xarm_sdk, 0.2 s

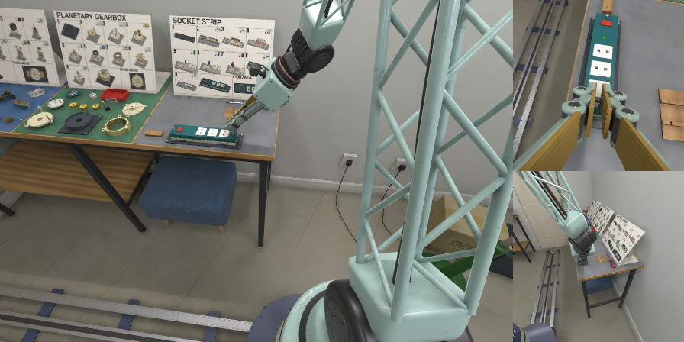R 676 60 79, 28 58 -76, 90 -43 0, 7. Base. Camera 52 186 591, 61 -20 -77, -32 -95 0
arm.set_servo_cartesian([675.9, 60.1, 78.6, -179.9, -40.3, 64.3])
arm.set_gripper_position(36)
base.move(0.0, 0.0, 0.0)

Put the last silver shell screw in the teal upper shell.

arm.set_servo_cartesian([676.2, 57.9, 73.6, -179.9, -40.4, 64.3])
arm.set_gripper_position(0)
base.move(0.0, 0.1, 0.0)
